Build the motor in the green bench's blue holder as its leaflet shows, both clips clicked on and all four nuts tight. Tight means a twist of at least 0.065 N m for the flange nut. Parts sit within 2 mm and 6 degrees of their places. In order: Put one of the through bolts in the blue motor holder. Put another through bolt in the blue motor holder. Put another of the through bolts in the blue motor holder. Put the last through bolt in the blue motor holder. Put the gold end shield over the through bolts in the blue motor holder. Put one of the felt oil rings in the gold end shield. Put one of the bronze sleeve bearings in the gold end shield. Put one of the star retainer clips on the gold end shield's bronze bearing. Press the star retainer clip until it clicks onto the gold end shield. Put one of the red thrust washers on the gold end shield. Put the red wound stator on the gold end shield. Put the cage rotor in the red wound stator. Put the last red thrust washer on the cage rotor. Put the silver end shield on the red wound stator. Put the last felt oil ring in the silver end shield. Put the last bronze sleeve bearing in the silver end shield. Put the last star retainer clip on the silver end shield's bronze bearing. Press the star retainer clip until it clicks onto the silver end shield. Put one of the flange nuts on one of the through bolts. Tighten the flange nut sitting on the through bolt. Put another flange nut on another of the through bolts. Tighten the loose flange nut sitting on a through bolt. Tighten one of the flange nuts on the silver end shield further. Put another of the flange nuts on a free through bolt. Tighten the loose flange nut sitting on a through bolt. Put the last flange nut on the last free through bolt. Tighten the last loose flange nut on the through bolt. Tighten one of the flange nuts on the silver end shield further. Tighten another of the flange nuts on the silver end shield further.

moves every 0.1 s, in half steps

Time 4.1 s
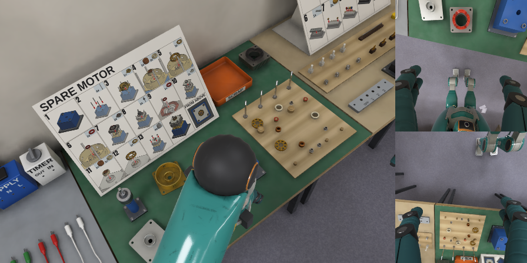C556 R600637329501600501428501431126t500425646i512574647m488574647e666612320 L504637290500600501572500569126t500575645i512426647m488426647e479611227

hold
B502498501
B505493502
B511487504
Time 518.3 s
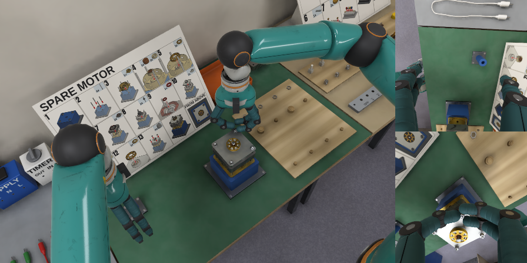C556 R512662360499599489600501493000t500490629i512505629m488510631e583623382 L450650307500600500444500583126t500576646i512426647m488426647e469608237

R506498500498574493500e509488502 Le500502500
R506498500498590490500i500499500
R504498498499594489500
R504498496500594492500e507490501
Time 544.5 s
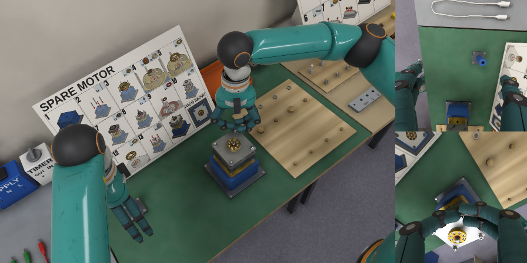C556 R512662360498599490600501498000t500490629i512505629m488510631e583624382 L450650307500600500444500583126t500576646i512426647m488426647e469608237

R506500500500578492500t500505497i500498499m500494497e509488502
R506500500498596490500
R504500498498598490500
R504500496498598490500e504490501
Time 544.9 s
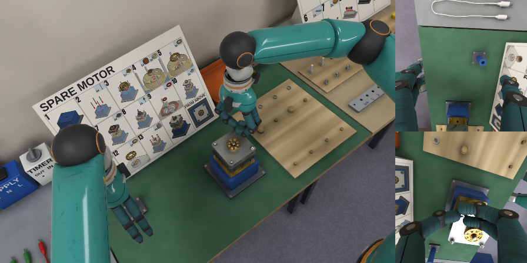C556 R513662360498599490575494434000t500491629i512504628m488510632e584622382 L450650307500600500444500583126t500576646i512426647m488426647e469608237

R504500496498584490500t500504498m500495498 Le499506499
R500500500500516497500t500501499m500498499
R497500503500444506500t500499500i500501500m500501500e499502499
R496500504502408510500t500497500i500503500m500502500
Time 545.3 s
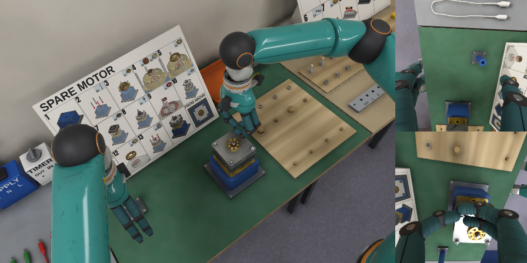C556 R513662360498599490577494437000t500490629i512504628m488510632e584621382 L450650308500600500444500583126t500576646i512426647m488426647e469609237

R497500503502402510500t500496500i500504500m500504500
R496500502502402510500i500506501m500503500
R493500502502408510500i500505501m500501499e496508499
R496500502500442506500i500504501
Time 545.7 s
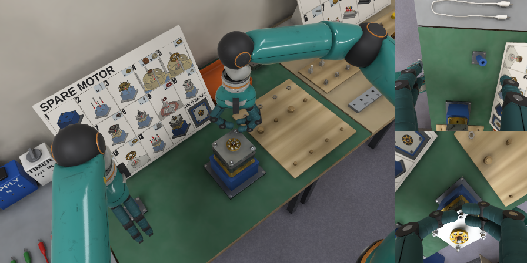C556 R512662360498599490600501500007t500487629i512510629m488513631e583623382 L450651308500600500444500583126t500576646i512426647m488426647e469609237

Ri500503501
Ri500502501
hold
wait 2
R500502497501498501500t500504500i500496500m500496500
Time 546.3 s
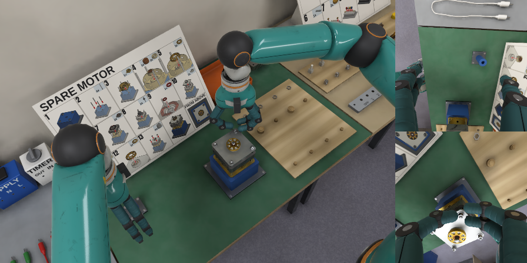C556 R512662360499599490600502503008t500487629i512512630m488512631e583623382 L450650307500600500444500583126t500576646i512426647m488426647e469609237

Rt500505500m500495500
R500500500i500495500m500495500
Rt500501500i500495500m500495500
R501500501499508499500i500501500m500499499
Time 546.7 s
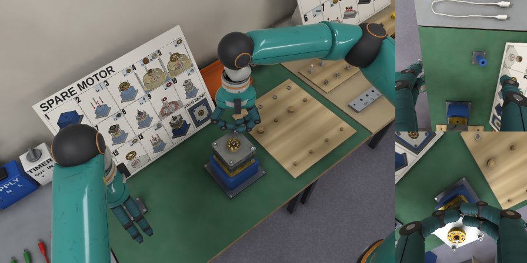C556 R512662360498599490600502503001t500490630i512506630m488509632e583623382 L450650307500600500444500583126t500576646i512426647m488426647e469609237

R503500500498542496500t500502498i500500499m500497498
R504500498498578493500t500504497i500499499m500497497e506488503
R504500498498594490500t500505497i500497499m500495497
R504500498498598490500t500505497i500498499
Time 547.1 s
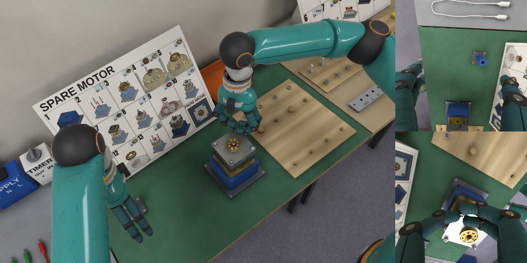C556 R512662360498599490586496449000t500490629i512505629m488509631e584622382 L450650307500600500444500583126t500576646i512426647m488426647e469609237

R505500497498598490500t500505497i500498499m500494497
R504500496498584490500t500504498m500495498e508488500
R500500500500518497500t500501499i500500501m500498499
R497500503500444506500t500499500i500502501m500501500
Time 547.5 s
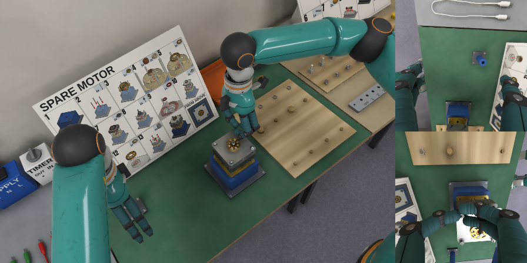C556 R513662360498599490565493424000t500490629i512505629m488509632e584620382 L450650307500600500444500583126t500576646i512426647m488426647e469609237

R496500504502408510500t500497500i500503501m500502500
R496500504502402510500t500496500i500504500m500504500e496508499
R494500500502402510500t500497500i500505500
R494500500502408510500i500505500m500501499
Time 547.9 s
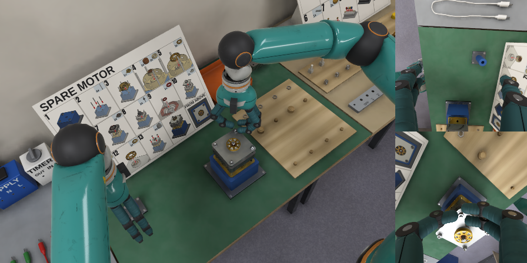C556 R512662360498599490599500486007t500487629i512509630m488513632e583622382 L450650307500600500444500583126t500576646i512426647m488426647e469609237

R497502500502442507500i500503501
Ri500502501
R500500500
R500500500500500500500
hold
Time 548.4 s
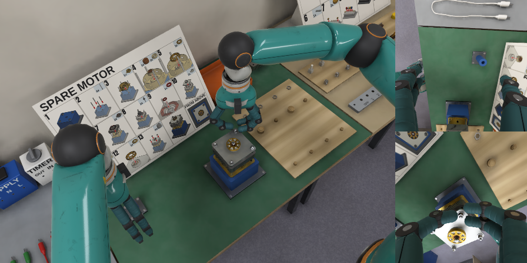C556 R512662360498599490600502503008t500486629i512512630m488512631e583624382 L450650307500600500444500583126t500576646i512426647m488426647e469609237

R500500500500498500500t500501500m500499500
R500500500500486500500
R499500501500474503500t500504500i500496500m500496500
R499500501500480503500t500505500i500495500m500495500
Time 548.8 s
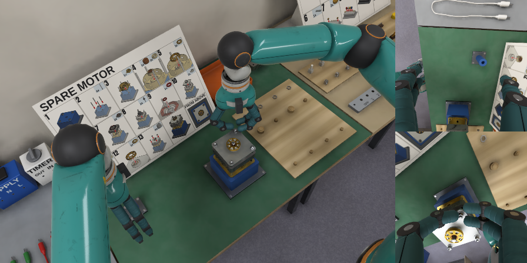C556 R511662360498599490599504515004t500489629i512510631m488510631e583624382 L450650307500600500444500583126t500576646i512426647m488426647e469609237

R500500500500494500500i500495500m500495500
Rt500499500i500495500m500495500
Rt500501498i500499499m500497498
Rt500505496i500498498m500495496
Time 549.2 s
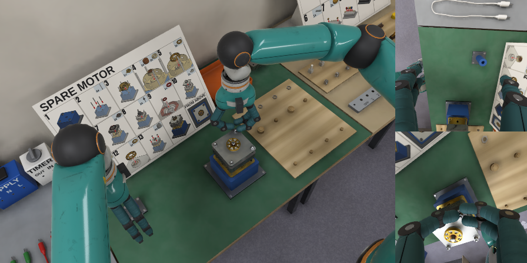C556 R512662360498599490599503516001t500489630i512506630m488508632e582624382 L450650307500600500444500583126t500576646i512426647m488426647e469609237

Rt500510494i500496496m500493495
Ri500495497
R500500500500504500500t500510494m500491495
R501500499500528497500i500497499m500489494e503488500
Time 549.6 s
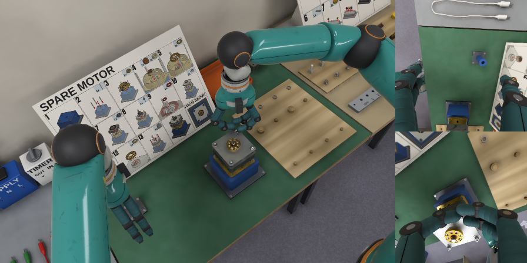C556 R511662360498599490599503512000t500491629i512502627m488510632e582624382 L450650307500600500444500583126t500576646i512426647m488426647e469609237

R503500500500554494500
R504500498498568493500
R504500498498570493500
R504500498498570493500
